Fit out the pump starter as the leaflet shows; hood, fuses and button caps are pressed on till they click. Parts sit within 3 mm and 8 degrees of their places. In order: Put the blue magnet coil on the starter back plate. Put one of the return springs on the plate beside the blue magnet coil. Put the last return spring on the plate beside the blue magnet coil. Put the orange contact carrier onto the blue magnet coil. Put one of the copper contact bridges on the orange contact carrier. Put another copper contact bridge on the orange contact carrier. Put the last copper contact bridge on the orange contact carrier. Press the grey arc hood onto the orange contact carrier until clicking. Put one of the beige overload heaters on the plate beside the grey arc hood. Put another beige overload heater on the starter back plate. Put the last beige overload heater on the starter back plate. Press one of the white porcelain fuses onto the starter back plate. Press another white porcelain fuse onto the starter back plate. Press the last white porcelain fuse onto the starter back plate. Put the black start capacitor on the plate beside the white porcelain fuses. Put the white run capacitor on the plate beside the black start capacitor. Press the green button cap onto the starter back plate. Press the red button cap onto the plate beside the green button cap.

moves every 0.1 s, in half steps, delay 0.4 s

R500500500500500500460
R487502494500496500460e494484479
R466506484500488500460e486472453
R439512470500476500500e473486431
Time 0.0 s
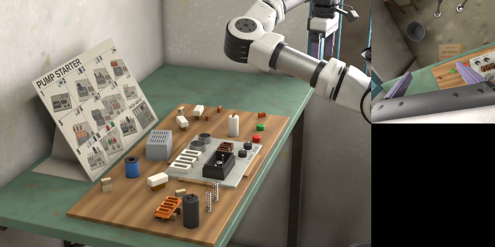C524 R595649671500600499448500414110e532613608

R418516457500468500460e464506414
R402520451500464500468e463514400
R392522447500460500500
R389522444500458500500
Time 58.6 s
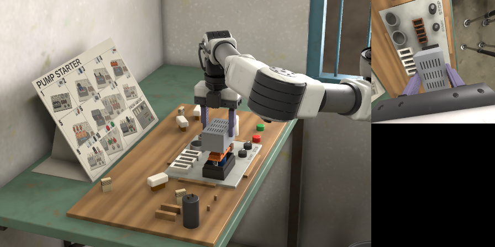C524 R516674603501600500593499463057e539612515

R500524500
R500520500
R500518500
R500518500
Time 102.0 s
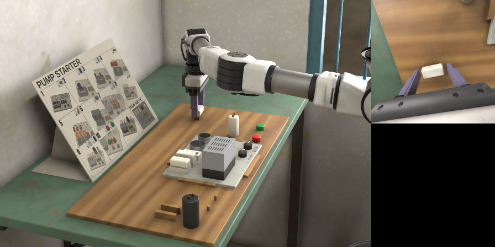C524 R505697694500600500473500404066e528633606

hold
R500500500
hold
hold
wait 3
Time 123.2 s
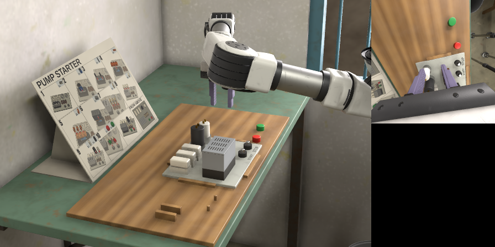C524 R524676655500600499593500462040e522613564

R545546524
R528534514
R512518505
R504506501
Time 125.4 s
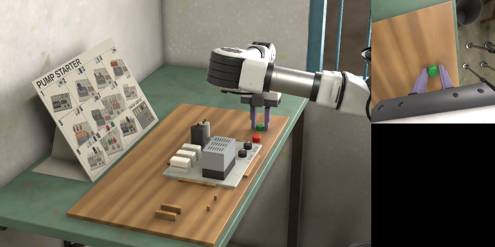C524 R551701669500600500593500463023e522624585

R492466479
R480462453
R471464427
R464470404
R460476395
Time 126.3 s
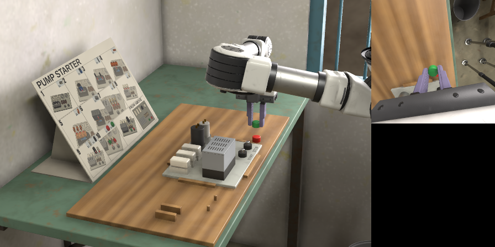C524 R545692654500600500593500463023e521618568

R478512443e516512442
R485516465
R495512485
R498504496
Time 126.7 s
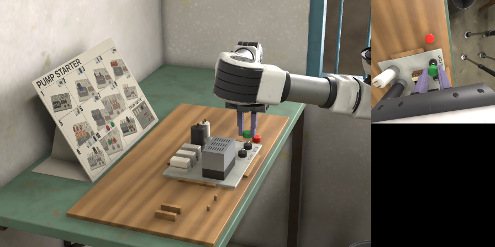C524 R537690632500600500593500463023e525616543

hold
hold
R500506500
R500512500
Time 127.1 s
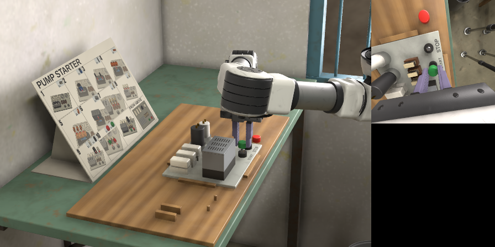C524 R533692623501600500593499463023e527618534

R501516501
R501518501
R500518500
R500516500
R500512500
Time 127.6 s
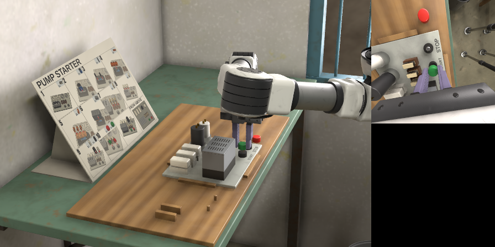C524 R533694623500600499593499463023e527618534

R500512500
R500506500
R500500500
R500498500
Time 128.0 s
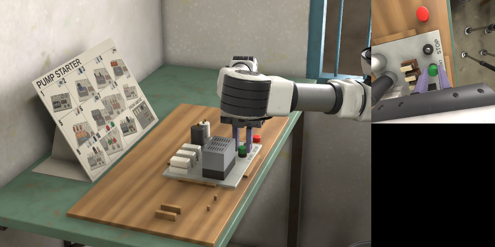C524 R533696623500600500593500463023e526620534

hold
hold
R500498500500500500517
hold
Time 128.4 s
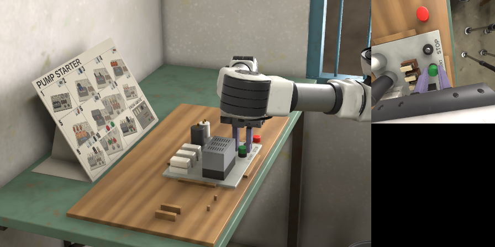C524 R533696623500600499593499463023e527619534

hold
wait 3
R501490501
R502470504
R508458518
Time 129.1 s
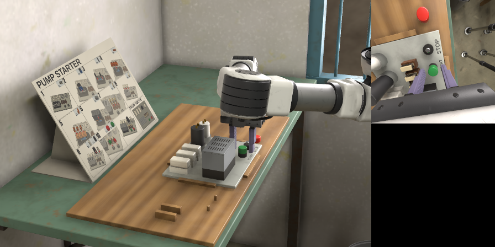C524 R533696623500600500593499463040e527619534

R518460537
R528474562
R538494584
R541512590
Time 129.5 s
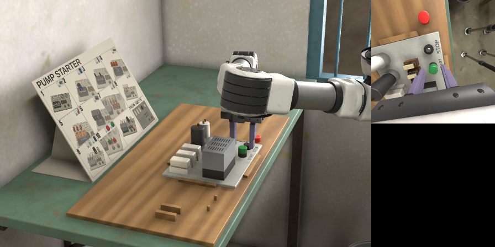C524 R534691625500600500593500463040e527617535

R539526580
R528530559
R518528537
R508520518
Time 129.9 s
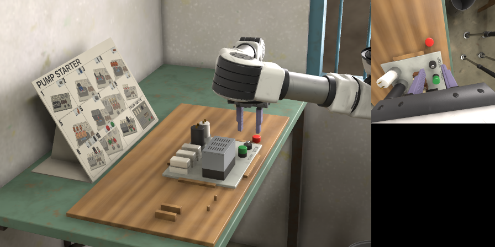C524 R541688641500600499593499463040e522615553

hold
hold
hold
R500516500
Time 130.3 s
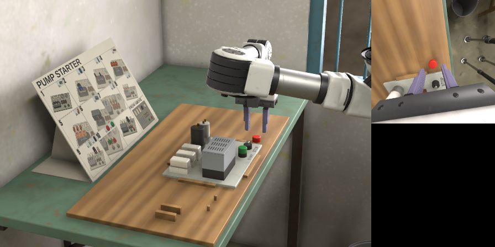C524 R546694650500600499593499463040e521618563

R500530500
R500534500
R500528500
R500516500
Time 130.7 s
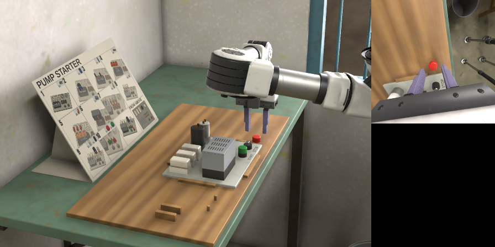C524 R546694650500600500593500463040e521618564

hold
hold
hold
R500500500500500500474
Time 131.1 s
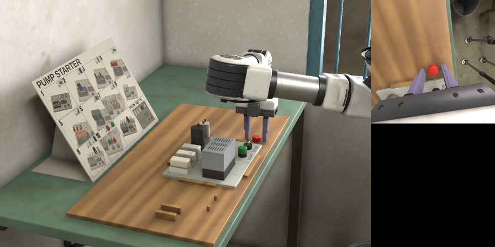C524 R546701650500600499593500463040e520621565

hold
hold
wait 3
R499488499
R497466495
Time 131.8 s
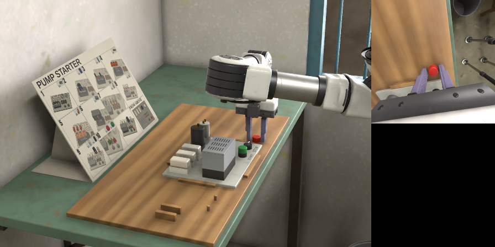C524 R546701650500600499593500463023e520622565

R490448481
R482438460
R474452445
R468478437
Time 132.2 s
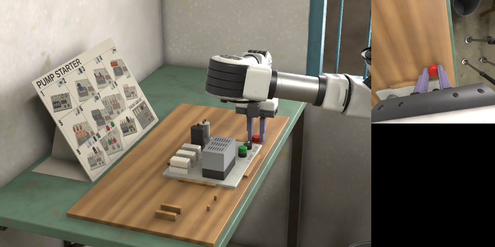C524 R546700650500600499593500463022e520621565

R471504448
R482522468
R493524486
R498514496
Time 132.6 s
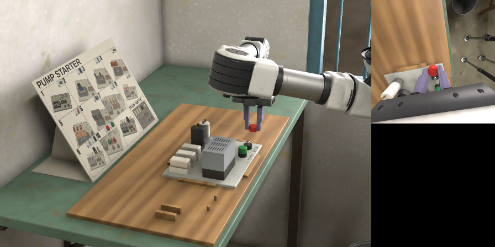C524 R541689641500600500593500463022e523615551

hold
hold
hold
R501506501
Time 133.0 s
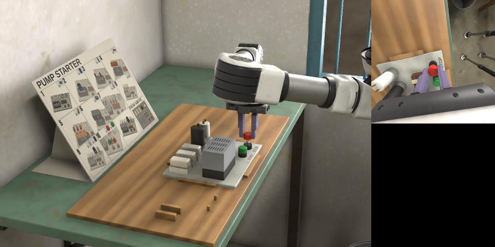C524 R538692635500600499593499463022e523617546

R501512501
R500516500
R499516501
R500516500
R500516500
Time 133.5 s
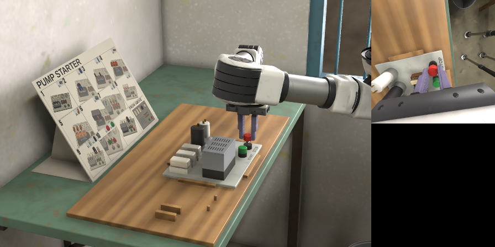C524 R538693635500600499593499463023e523617547

R500514500
hold
R500506500
R500500500
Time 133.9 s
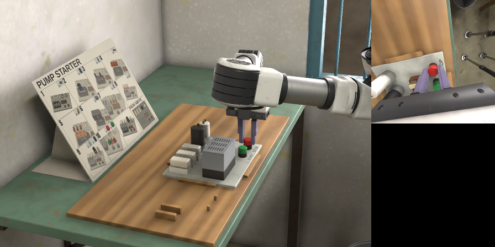C524 R538696635500600500593500463023e523618547

R500498500
hold
hold
R500498500500500500537
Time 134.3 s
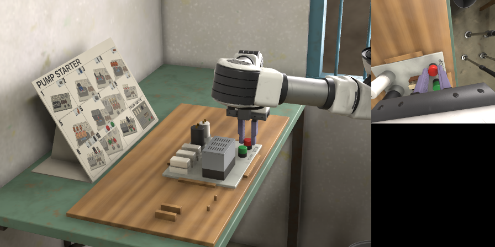C524 R538696635500600499593499463023e523618547

hold
hold
hold
hold
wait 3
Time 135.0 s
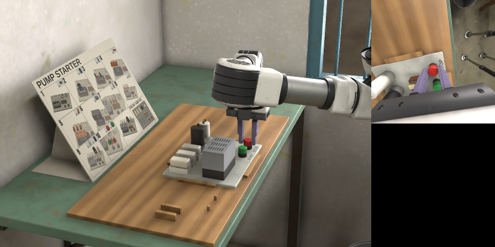C524 R538696635500600499593499463040e523618547

R499488499
R497468495
R493442486
R487418478
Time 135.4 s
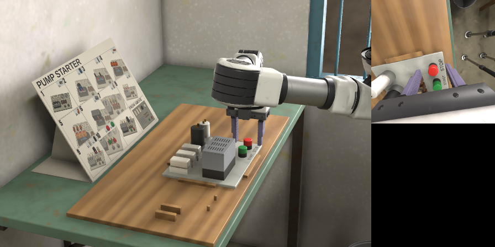C524 R538696635500600499593499463060e523618547

R482404468e523464456
R478396462e527466452
R478400459
R479410460
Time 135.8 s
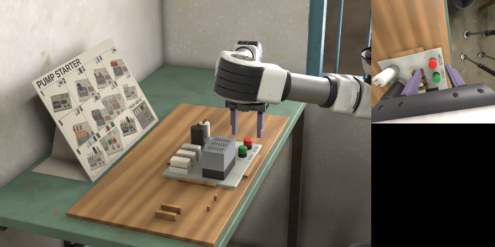C524 R537687633500600500593500463060e524615545

R482432468
R486456477
R492478485
hold
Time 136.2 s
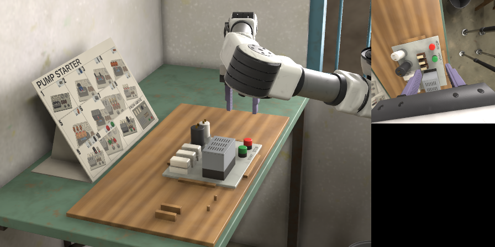C524 R533666625501600500593500463060e530607535

hold
hold
hold
hold
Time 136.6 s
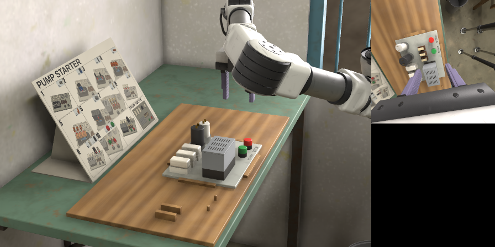C524 R530657621501600500593499463060e534604530

hold
hold
hold
hold
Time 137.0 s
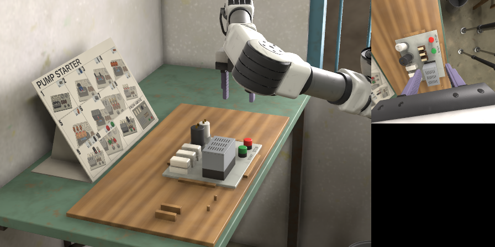C524 R530657621501600500593499463060e534604530

hold
hold
hold
